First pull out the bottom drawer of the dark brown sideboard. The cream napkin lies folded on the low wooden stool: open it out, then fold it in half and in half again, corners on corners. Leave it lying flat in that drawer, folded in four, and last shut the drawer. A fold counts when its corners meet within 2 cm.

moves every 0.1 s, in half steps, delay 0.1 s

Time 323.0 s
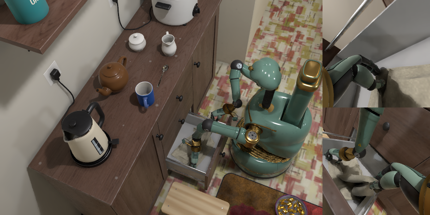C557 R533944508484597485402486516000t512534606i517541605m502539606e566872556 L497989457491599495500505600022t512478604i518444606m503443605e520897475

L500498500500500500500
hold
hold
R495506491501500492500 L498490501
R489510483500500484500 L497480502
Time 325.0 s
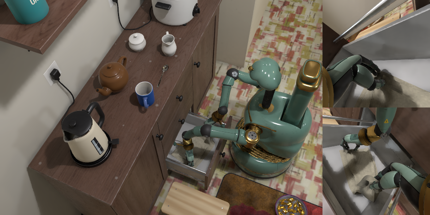C557 R527955499518597483404521517000t512534606i517541605m502539606e560880547 L490984461489599501464495593022t512478604i518444606m503443605e518898468

R501500502 L504490499
L510482497498496501500
L517486492498484501500
L521496491500474503500
L521500491500474503500
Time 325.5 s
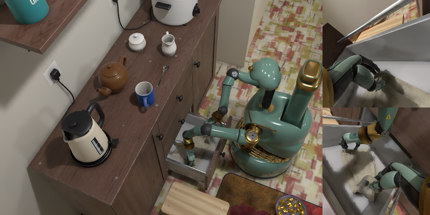C557 R527955499518597483404521517000t512534606i517541605m502539606e560880548 L491982460488599500460495591028t512481604i518441606m503440605e518895467

L517500492498478501500
L509498495
L504500499500496500500
hold
hold
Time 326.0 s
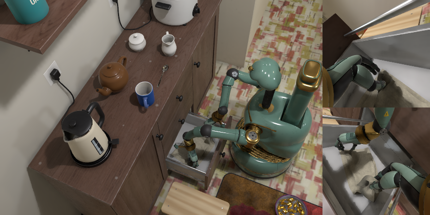C557 R527955499518597483404521517000t512534606i517541605m502539606e560880548 L495982458487599498446495584028t512481604i518441606m503440605e518894466

L506502495496500498500
L510506490491500495500
L510512490491500495500
L509516493495500497500
L506516495
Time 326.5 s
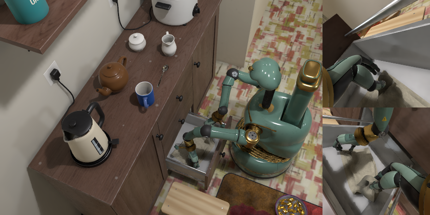C557 R527955499518597483404521517000t512534606i517541605m502539606e560880548 L496984457490599493446500584028t512481604i518441606m503440605e518897467

L503516498e502518509
L502512499
L502506499
hold
hold
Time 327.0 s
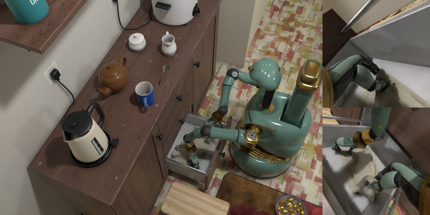C557 R527955499518597483404521517000t512534606i517541605m502539606e560880548 L497988456490599492446501584028t512481604i518441606m503440605e518900468

L500500500
hold
hold
Lt501495500i500505500m500505500
Lt501494500i500506500
Li500506500m500506500
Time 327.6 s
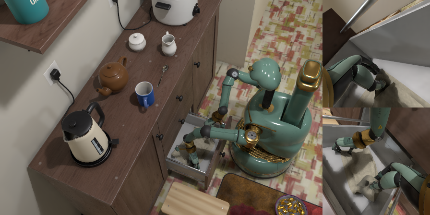C557 R527955499518597483404521517000t512534606i517541605m502539606e560880548 L497988456490599492446501584026t512480604i518442606m503441605e518901468

Lt500496500i500506500m500506500
Lt500496500i500506500m500506500
Lt500496500i500506500m500506500
Lt500496500i500507500m500506500
Lt500496500i500507500m500506500
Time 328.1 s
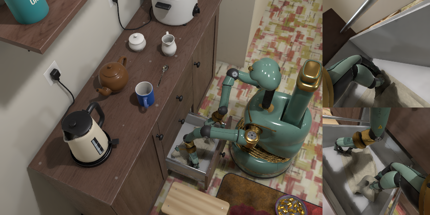C557 R527955499518597483404521517000t512534606i517541605m502539606e560880548 L497988456490599492446501584009t513473604i518451606m503451606e518901468

Lt500496500i500507499m500506500
Lt500495500i500507498m500506500
Lt500495500m500506499
Lt500494500
Lt500493500
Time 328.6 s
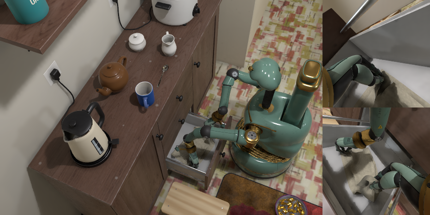C557 R527955499518597483404521517000t512534606i517541605m502539606e560880548 L497988456490599492446501584000t513469605i518458605m503459606e518901468

Lt500493498i499505498m500502499
Lt501488496i499508497m501504499
Lt501485495i498510496m501505498
hold
hold
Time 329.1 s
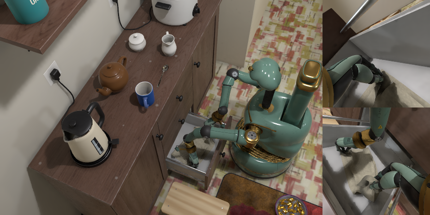C557 R527955499518597483404521517000t512534606i517541605m502539606e560880548 L497988456490599492446501584000t512468606i518459605m504462606e518901468

hold
Lt502485495
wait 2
L501498494499502498500
L501498489498502497500
L499500486499504496500
L498500484499504496500
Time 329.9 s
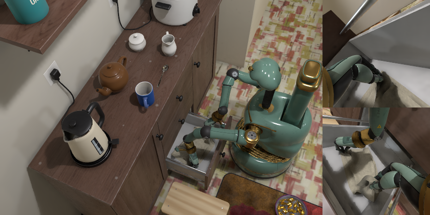C557 R527955499518597483404521517000t512534606i517541605m502539606e560880548 L497988454492599492447503585000t512468606i516459605m504462606e518901467

L499498486499502496500
L500498490499502496500
L501498494499502498500
hold
hold
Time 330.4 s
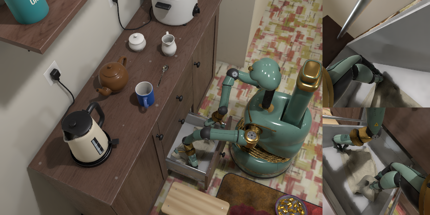C557 R527955499518597483404521517000t512534606i517541605m502539606e560880548 L497988452495600491449505586000t512468606i516459605m504462606e518902466

hold
L497502500496500488500
L496504501494498477500
L500504500496498482500
L503502500
hold
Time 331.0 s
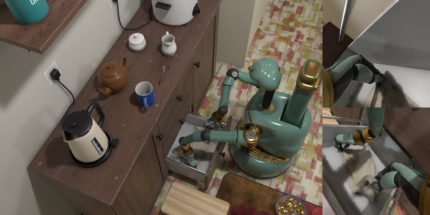C557 R527955499518597483404521517000t512534606i517541605m502539606e560880548 L496988452507599488449513585000t512468606i516459605m504462606e518909466

L503500500500500500500
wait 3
Lt502491497i501504499m500499499
L500502500t501502499i502493501m500489501
Lt501510499i501486501m500486500
L502500499t501511499i500484501m500484500
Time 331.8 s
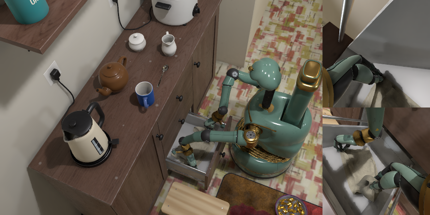C557 R527955499518597483404521517000t512534606i517541605m502539606e560880548 L496989452507599488449514585000t512468605i518457606m504456606e518910466

Lt501512499
Lt500510499i500494499m500495500
Lt500508500i500499499
Lt500506500
hold
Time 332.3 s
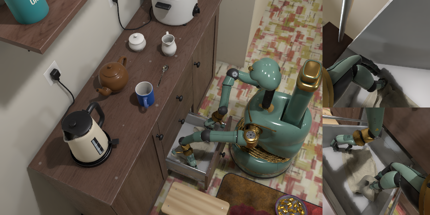C557 R527955499518597483404521517000t512534606i517541605m502539606e560880548 L496989452507599488449513585024t513480603i518444605m504443606e518910466

Lt500503501
Lt500502501
Lt500501501
Lt500500501
hold
Lt500498501i500504500m500505500
Lt500496500i500505500
Lt500495500i500505500m500506500
Lt500494500i500505500m500506500
Li500505500m500506500
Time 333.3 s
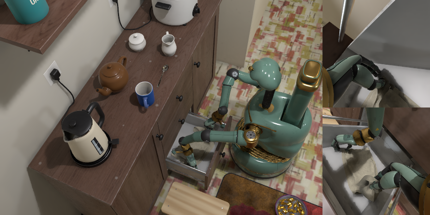C557 R527955499518597483404521517000t512534606i517541605m502539606e560880548 L496989452507599489449513585017t513477605i518448605m504448606e518909466

Lt500495500i500505500m500506500
Lt500495500i500506500m500506500
Lt500495500i500506500m500506500
Lt500495500i500506499m500506499
Lt500495500i500506498m500505499
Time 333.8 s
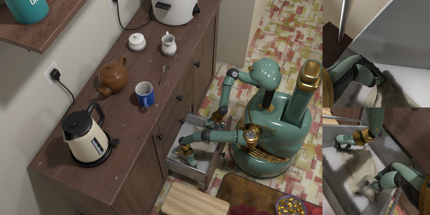C557 R527955499518597483404521517000t512534606i517541605m502539606e560880548 L496989452507599488449513585001t513470605i518456606m503457606e518910466

Lt500495500
Lt500493500
Lt500495498i499502499
L503500500t501490496i499506498m500505498
Lt501487495i499508497m501506497
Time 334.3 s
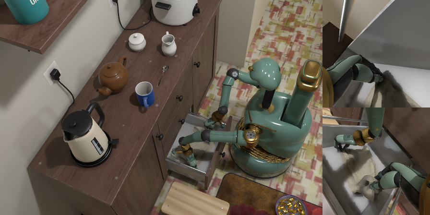C557 R527955499518597483404521517000t512534606i517541605m502539606e560880548 L496989452507599488449513585000t512467606i518458605m503460606e518909466

Li499508497
hold
hold
hold
hold
L502496499495502504500
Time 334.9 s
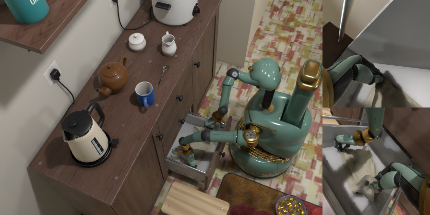C557 R527955499518597483404521517000t512534606i517541605m502539606e560880548 L496989452507599488449514585000t512467605i518459605m504461606e518909466

L502494499490502510500
L499494496490502513500
L499494493490502513500
L499498493493502511500
L499498496
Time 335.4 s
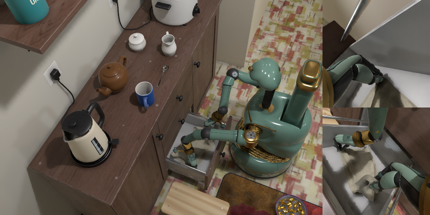C557 R527955499518597483404521517000t512534606i517541605m502539606e560880548 L496988450497598481449515585000t512467605i518459605m504461606e518907468

L499498498498500501500
hold
L502500499
hold
Li499507497
L500498503t501494497i500500499m499498499
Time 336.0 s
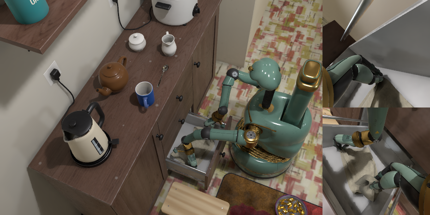C557 R527955499518597483404521517000t512534606i517541605m502539606e560880548 L495988450496598480449516585000t512467605i518459605m504461606e518907468

L498496507t500507499i500487502m499486500
L498494507t500516499i500482501m499477501
L500490503t500518500i500481500m500483500
L501476504t500512500m500488499
L502464509500504500500i500494499
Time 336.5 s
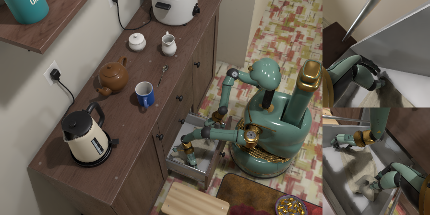C557 R527955499518597483404521517000t512534606i517541605m502539606e560880548 L495986451496598480449516585028t512481604i518441606m503441606e519907469

L501470517505524496500
L501482524511544491500m500499500
L502492529514554489500
L502496532514556489500e508468517
L502498532511556489500
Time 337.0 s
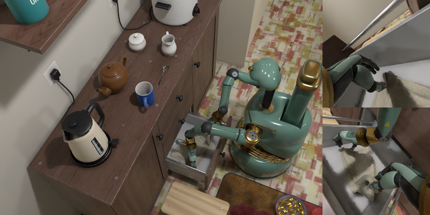C557 R527955499518597483404521517000t512534606i517541605m502539606e560880548 L495981457497599489481510598035t512484604i518437605m503437605e519896470

L501500530509556488500
L501506530504556486500
L501510530502556483500
L499510528499556483500
L501510527499554486500
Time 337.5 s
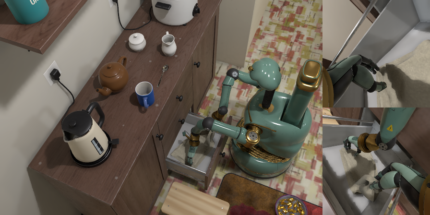C557 R527955499518597483404521517000t512534606i517541605m502539606e560880548 L495982466507600493534504594035t512484604i518437605m503437605e521891475

L501510524500546487500
L502508519500536490500
L500504510501520494500
hold
L500498500500500500500
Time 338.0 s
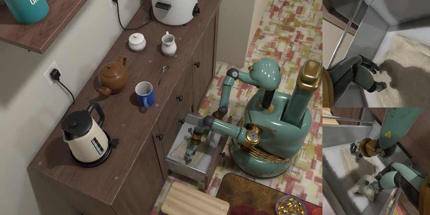C557 R527955499518597483404521517000t512534606i517541605m502539606e560880548 L495984470514598489563500578035t512484604i518437605m503437605e522891477

hold
L502502499
L500510500
L500518500
L500518500
L500514500
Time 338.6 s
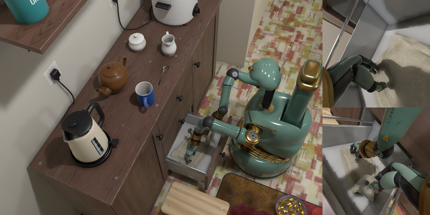C557 R527955499518597483404521517000t512534606i517541605m502539606e560880548 L495987470514598489563500578035t512484604i518437605m503437605e522893477

L498510501
L501506502
L507502499
L513500497
L516500495i500501500e506494511
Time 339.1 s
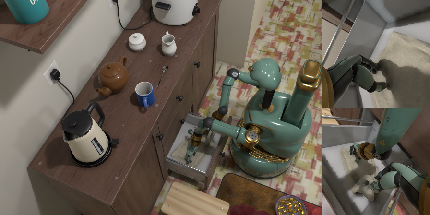C557 R527955499518597483404521517000t512534606i517541605m502539606e560880548 L496989470514599489563500578035t512484604i518437605m503437605e522895478

L519500495
L519500495
L515496496
L508482497
L500470497500496500500
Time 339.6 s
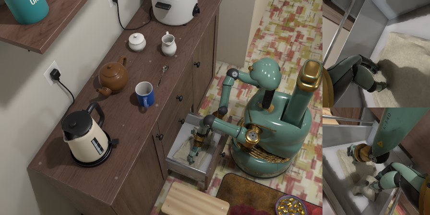C557 R527955499518597483404521517000t512534606i517541605m502539606e560880547 L500988469514598489563500578035t512484604i518438605m503437605e523894480

L497470487501478504500
L497478477501456512500
L498486471501444514500
L496490470501440514500
L498492468501438514500
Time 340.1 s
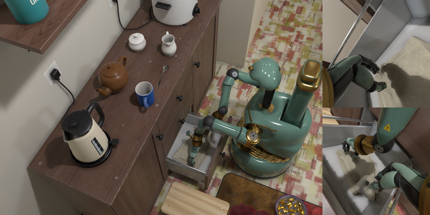C557 R527955499518597483404521517000t512534606i517541605m502539606e560880547 L499982464508600494534503594035t512484604i518438605m503437605e522889476

L500492467500438516500
L499496470500438516500
L500500474500438516500
L501502476498440514500
L503502478498442514500
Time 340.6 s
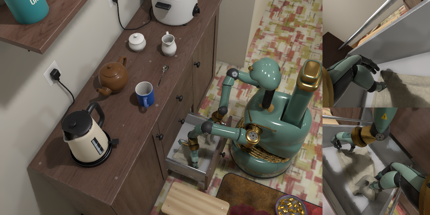C557 R527955499518597483404521517000t512534606i517541605m502539606e560880548 L498981457496600497475502597035t512484604i518438605m503437605e519891468

L501502482499450511500e496516488
L500502487499460508500
L501500492499478506500
hold
hold
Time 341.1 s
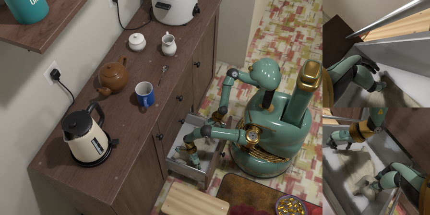C557 R527955499518597483404521517000t512534606i517541605m502539606e560880548 L498982453490599493443500582035t512484604i518438605m503437605e518894465

hold
L503506498502498499500
L505514493502496496500
L504518492502496496500
L503518495503496498500
L502516496
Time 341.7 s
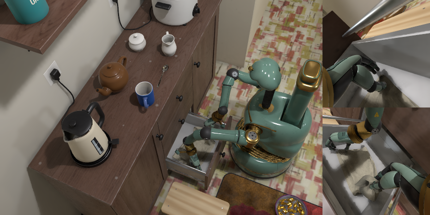C557 R527955499518597483404521517000t512534606i517541605m502539606e560880548 L499985451493600494441500580035t512484604i518438605m503437605e517897463

L503514498
L502510499
L500506500
hold
hold
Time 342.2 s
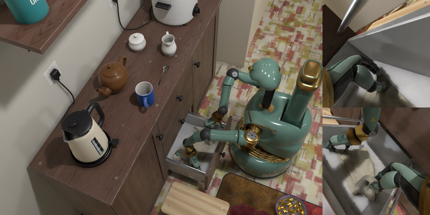C557 R527955499518597483404521517000t512534606i517541605m502539606e560880548 L499988451493600495440500580035t512484604i518438605m503437605e517900463

hold
L503500500t500492500i500508500m500508500
L504500502t500497500i500503500m500503500
L504500502t501494499i500503499
Lt500496500i500505500m500505500
L504498502i500504500m500505500
L505498503m500505500
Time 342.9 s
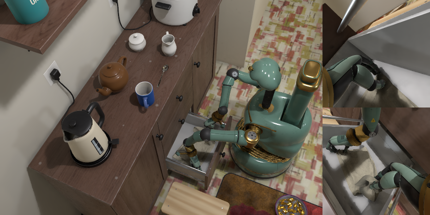C557 R527955499518597483404521517000t512534606i517541605m502539606e560880548 L499989451493600495440500580023t513478604i518443605m503442605e517900463

L504500505t500497500i500504500m500504500
L505500506t500496500
L505498506t500497499i500502499
L505498506t500493498i499504499m500503499
L505500506t501491498i499505499m500504499
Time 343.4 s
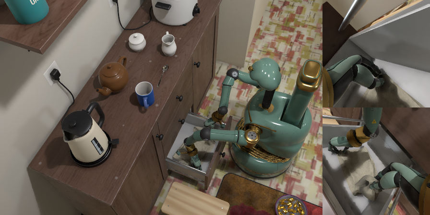C557 R527955499518597483404521517000t512534606i517541605m502539606e560880548 L500989453493600495440500580013t513474604i518449605m503448605e517900464

L502500506
Li500503499
Lm500502500
Lt500501500m500501500
Lt499502501i500499501
Lt499504501m500499500
L503500500501498507500i500498501
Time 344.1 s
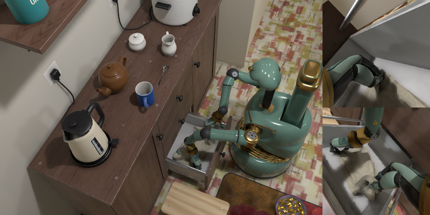C557 R527955499518597483404521517000t512534606i517541605m502539606e560880548 L501989454493600495440500580001t514466603i517453604m503453605e517900464

L504502499501498514500
L504502499501498514500
L503502500500498510500
Lt500501501m500500501
hold
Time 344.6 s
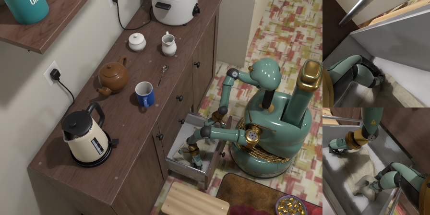C557 R527955499518597483404521517000t512534606i517541605m502539606e560880548 L501989454484599496439494579005t513469603i517451605m503453604e518897465

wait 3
Lt500505500
hold
Lt500505500
Lt499506500
hold
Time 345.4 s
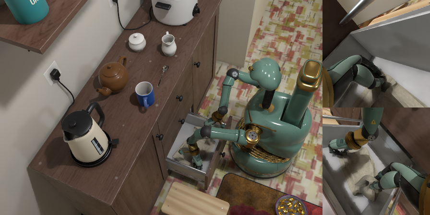C557 R527955499518597483404521517000t512534606i517541605m502539606e560880548 L501989454484599496439493579010t513475604i517451605m503453604e518897465

hold
hold
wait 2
L502498499
L502494499
hold
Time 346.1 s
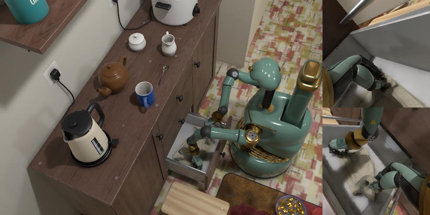C557 R527955499518597483404521517000t512534606i517541605m502539606e560880548 L501989454484599496439493579014t512479604i517451605m503453605e518897465

hold
hold
L497498502498506497500t501501500i500490500m500488500
L495498507495512491500
L495498507496514488500t501501500
